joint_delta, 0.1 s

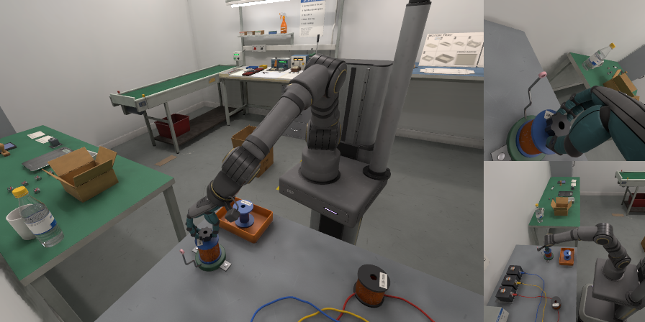R joints -28 27 -28 95 -26 44 76, 552 -31 93, -1 2 -100, 58 -82 -2, 28, tips 12 19 105, 21 60 105, 5 59 105. Torso joints 512. Base. Camera 758 351 539, -58 -64 -51, -70 71 -8

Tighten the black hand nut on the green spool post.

R494658460278597793750485t504520495i498491498m500492498 B500500500
